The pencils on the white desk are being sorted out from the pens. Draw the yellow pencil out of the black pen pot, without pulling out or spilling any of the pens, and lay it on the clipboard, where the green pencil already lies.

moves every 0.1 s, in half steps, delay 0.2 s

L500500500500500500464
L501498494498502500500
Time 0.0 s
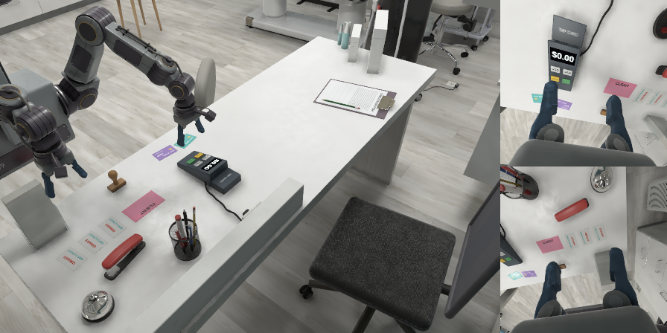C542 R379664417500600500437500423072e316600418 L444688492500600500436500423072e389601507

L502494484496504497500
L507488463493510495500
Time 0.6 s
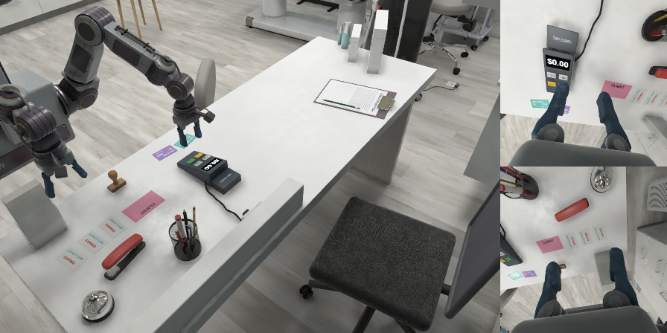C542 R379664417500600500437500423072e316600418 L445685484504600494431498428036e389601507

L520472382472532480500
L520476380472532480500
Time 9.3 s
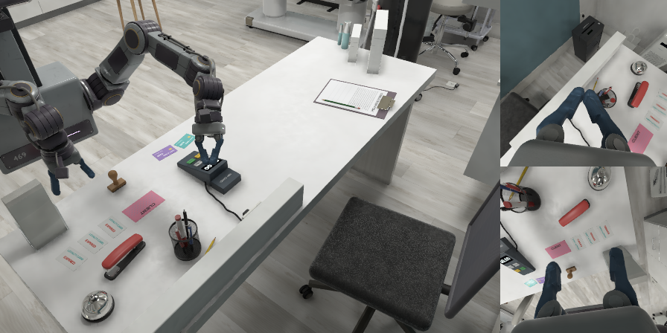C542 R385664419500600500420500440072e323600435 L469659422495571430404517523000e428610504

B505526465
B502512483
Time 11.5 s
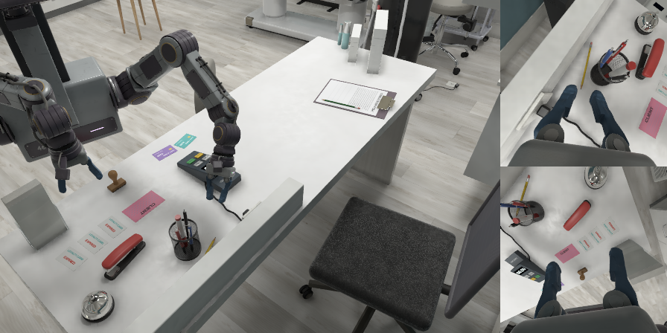C542 R388664419500600500414500449072e328600442 L465706437480581444406500535020e447619496

L500548502
L500528500
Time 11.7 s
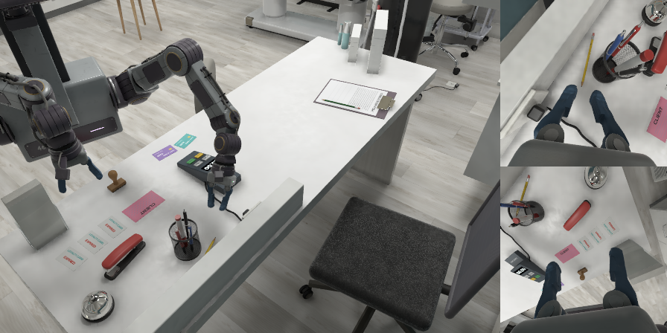C542 R388664419500600500414500449072e328600442 L465713438479581445406500535020e449623495

hold
L500504500
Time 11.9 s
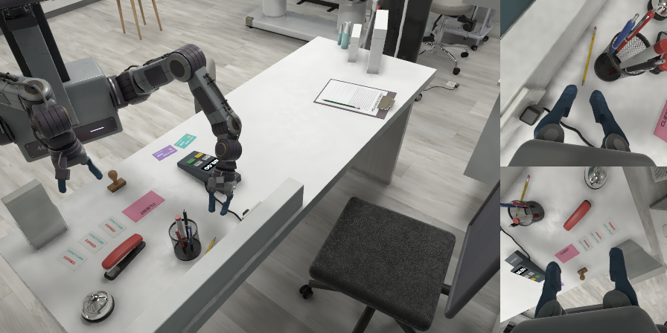C542 R388664419500600500414500449072e328600442 L465717438479581445406500535020e450625494

hold
hold
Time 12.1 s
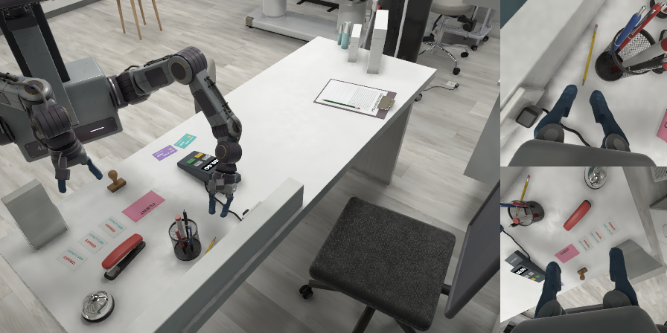C542 R388664419500600500414500449072e328600442 L465718438479581445406500535020e450626494

L497508495
L492520487
L483538475
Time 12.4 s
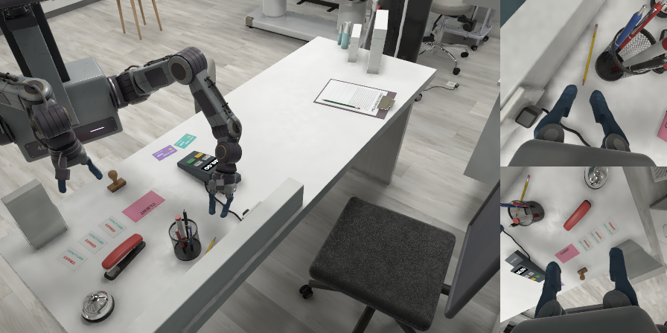C542 R388664419500600500414500449072e328600442 L465718438480581445406500535020e450626493

L479552465500502500500
L477560463
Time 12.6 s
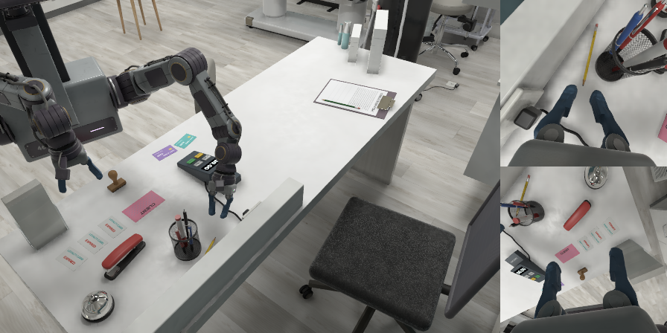C542 R388664419500600500414500449072e328600442 L465720437480581445406500535020e450628492

L479562463
L482556469
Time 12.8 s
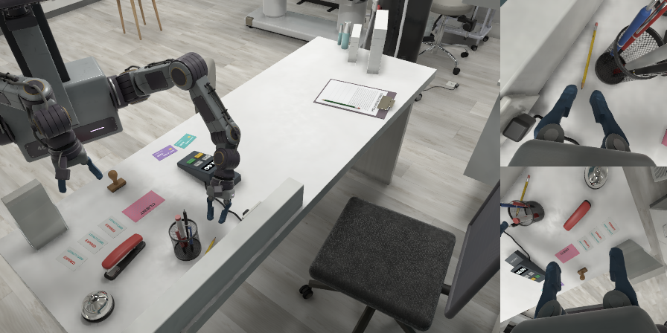C542 R388664419500600500414500449072e328600442 L463724434479581445407500535020e450632489

L487548474
L491540481
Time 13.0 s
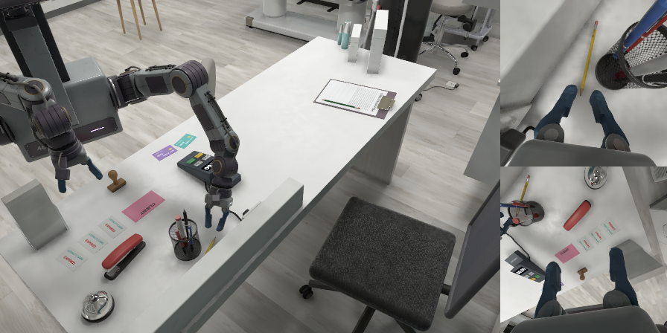C542 R388664419500600500414500449072e328600442 L461729431479581445407500536020e450636486

L494534485
L495528491
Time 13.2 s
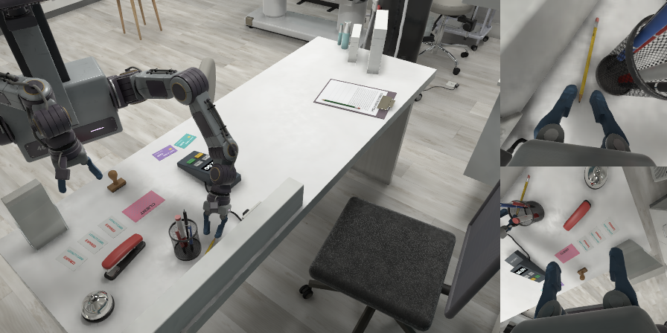C542 R388664419500600500414500449072e328600442 L460734428479581445407500536020e450639484

L497522494
L499518496
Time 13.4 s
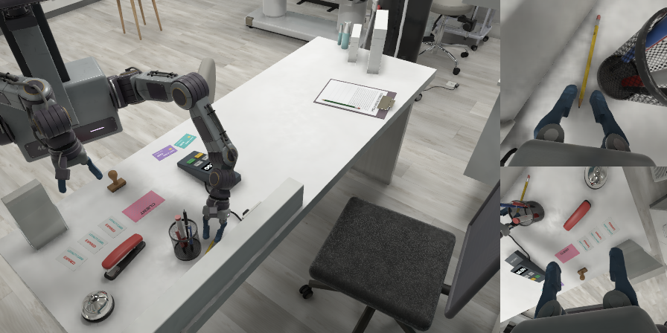C542 R388664419500600500414500449072e328600442 L459737427479581445407500536020e450641483

L498514498
hold
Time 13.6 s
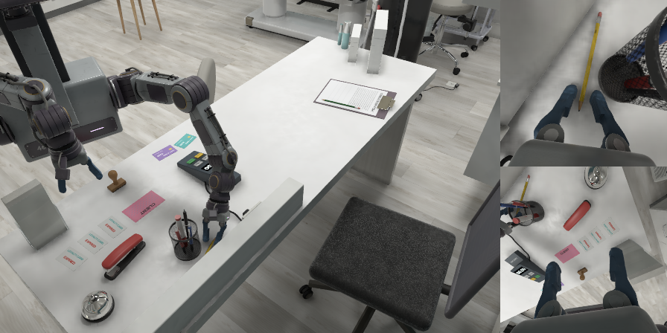C542 R388664419500600500414500449072e328600442 L459738427479581445407500536020e450643483

L500504500
hold
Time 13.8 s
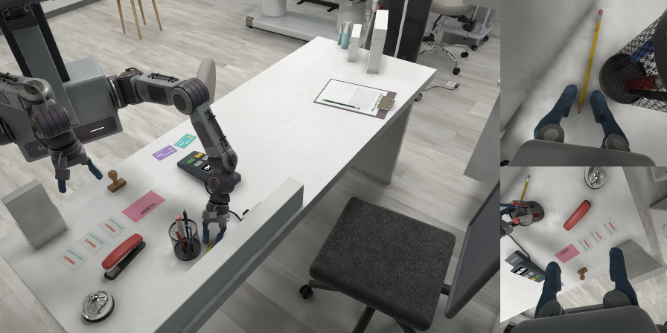C542 R388664419500600500414500449072e328600442 L459739427479581445407500536020e450643482

hold
L500504500500500500490
L500504500500500500490
L500504500500500500490
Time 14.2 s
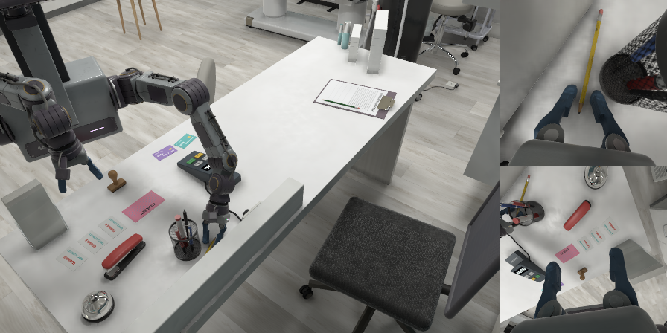C542 R388664419500600500414500449072e328600442 L459739427479581445407500536020e450643483

L500504500500500500483
hold
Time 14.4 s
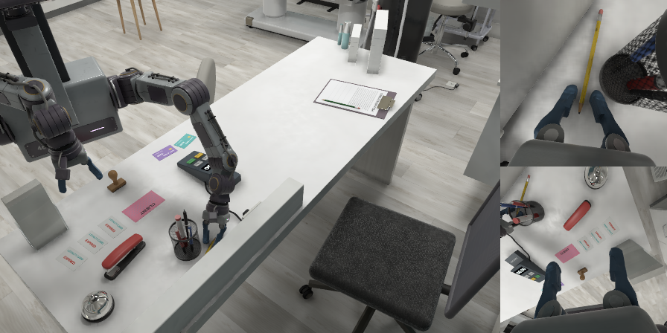C542 R388664419500600500414500449072e328600442 L459739427479581445407500536013e450644483

hold
hold
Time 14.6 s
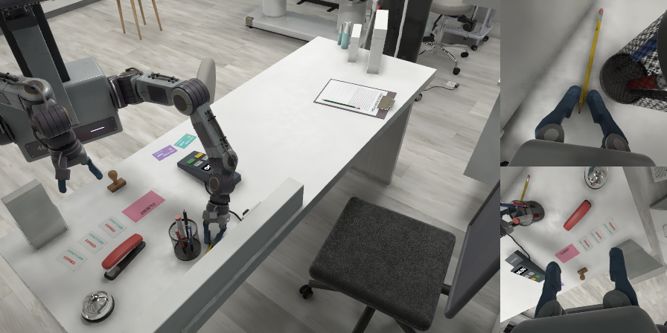C542 R388664419500600500414500449072e328600442 L459739427479581445407500536006e451644483

hold
hold
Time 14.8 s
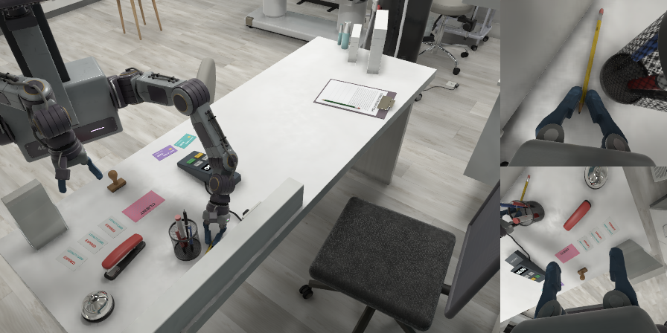C542 R388664419500600500414500449072e328600442 L459739427479581445407500536005e451644483

L500496502
L501488506
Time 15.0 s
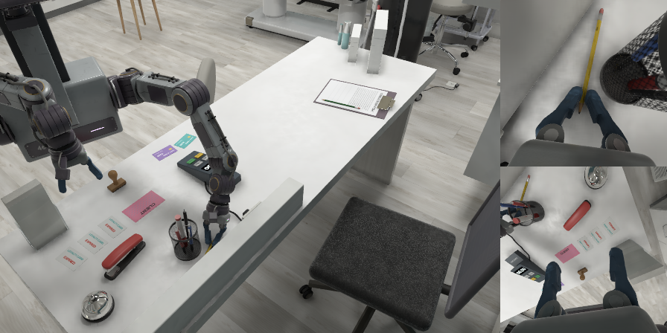C542 R388664419500600500414500449072e328600442 L459739427479581445407500536005e451644483

L503474510
L506462515
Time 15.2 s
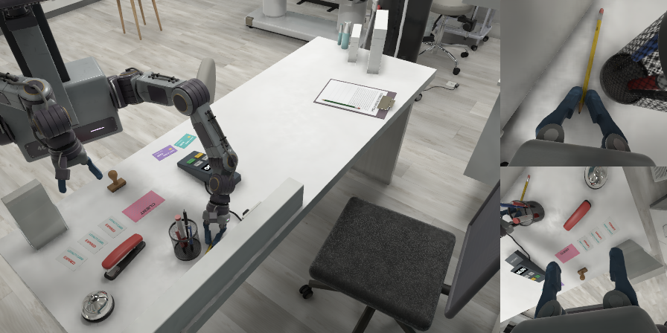C542 R388664419500600500414500449072e328600442 L459739427479581445407500536005e451643483

L509450521
L512438528
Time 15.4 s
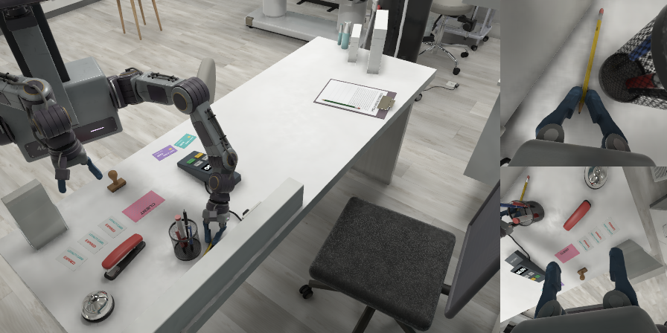C542 R388664419500600500414500449072e328600442 L460737428479581445407500536005e451641484

L515426534
L517414539
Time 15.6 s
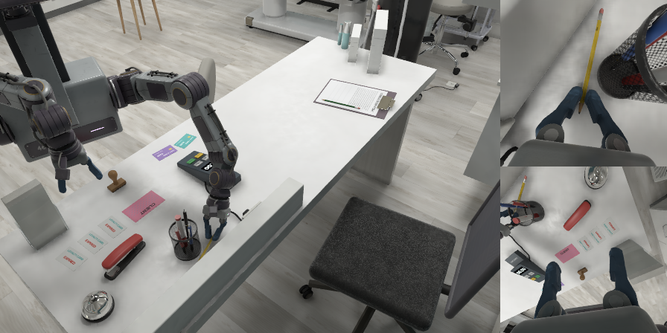C542 R388664419500600500414500449072e328600442 L460733430479581445407500536005e450636486

L522400545
L525388550502500500500
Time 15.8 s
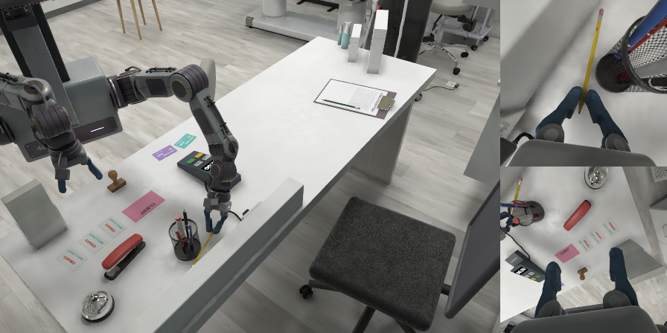C542 R388664419500600500414500449072e328600442 L462726432479581445407501536005e450631489

L533380555506494501500
L539376558510488499500
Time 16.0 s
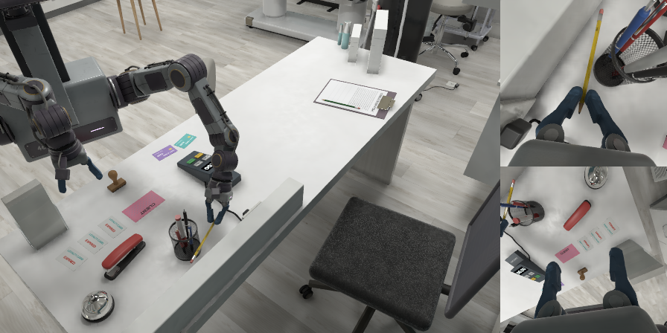C542 R388664419500600500414500449072e328600442 L463718436480581445406501535005e449624493

L550380559514478498500
L562386563518472498500
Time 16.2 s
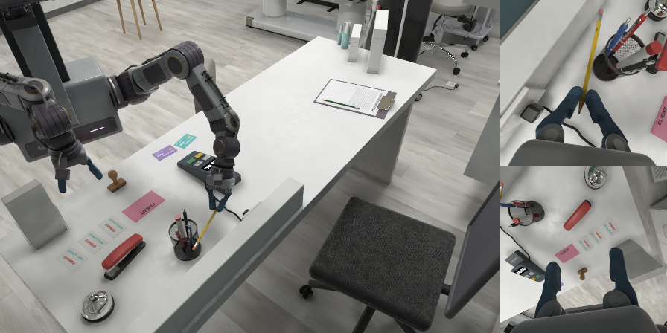C542 R388664419500600500414500449072e328600442 L466709441481582445406500534005e446616499

L578402563523468497500
L588418563523468497500
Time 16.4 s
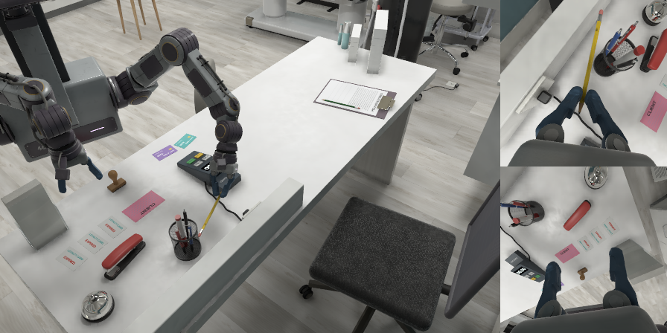C542 R388664419500600500414500449072e328600442 L471697447486584448403500526005e442610503

L589444555521472497500
L583464546517476496500
